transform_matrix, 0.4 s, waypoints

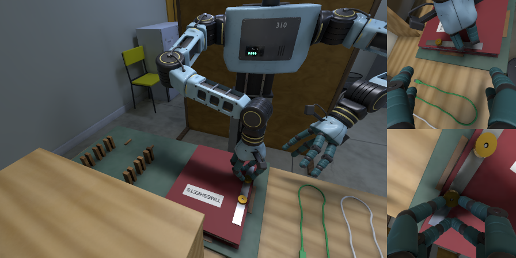R 472 -56 54, 0 -1 -100, 29 -96 1, 17, tips 18 -16 129, 19 17 130, -19 4 126, -19 -5 126. L 476 81 140, 33 -59 -73, -93 -5 -37, 112, tips 18 66 131, 19 -66 131, -19 -67 131, -19 66 131. Base. Camera 901 -129 519, -80 -17 -57, -18 98 -5
right matrix: 0.958 0.288 0.003 0.472 0.288 -0.958 -0.007 -0.056 0.001 0.007 -1.000 0.054; gripper: 0.017; thumb: 0.018 -0.016 0.129; index: 0.019 0.017 0.130; middle: -0.019 0.004 0.126; ring: -0.019 -0.005 0.126
left matrix: -0.189 -0.926 0.326 0.476 -0.803 -0.046 -0.595 0.081 0.566 -0.374 -0.735 0.140; gripper: 0.112; thumb: 0.018 0.066 0.131; index: 0.019 -0.066 0.131; middle: -0.019 -0.067 0.131; ring: -0.019 0.066 0.131
base: 0.000 0.000 0.000

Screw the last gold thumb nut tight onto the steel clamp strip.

right matrix: 0.982 0.187 0.007 0.473 0.187 -0.982 -0.001 -0.053 0.006 0.002 -1.000 0.054; gripper: 0.002; thumb: 0.019 0.010 0.115; index: 0.019 -0.023 0.103; middle: -0.019 -0.022 0.106; ring: -0.019 0.021 0.107
left matrix: -0.189 -0.926 0.326 0.477 -0.803 -0.045 -0.594 0.081 0.565 -0.374 -0.735 0.140
